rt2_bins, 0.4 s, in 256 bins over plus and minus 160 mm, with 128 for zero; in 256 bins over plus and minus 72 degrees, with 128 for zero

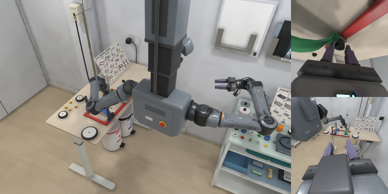R 396 -223 1304, -31 94 -15, 93 33 17, 44. L 267 714 936, 43 26 -87, -52 86 0, 37. Base. Camera -876 -412 2228, 64 39 -66, 51 -86 -1

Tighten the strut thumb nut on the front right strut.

0 128 128 128 128 128 128 135 127 128 128 128 128 172 188 128 128 128
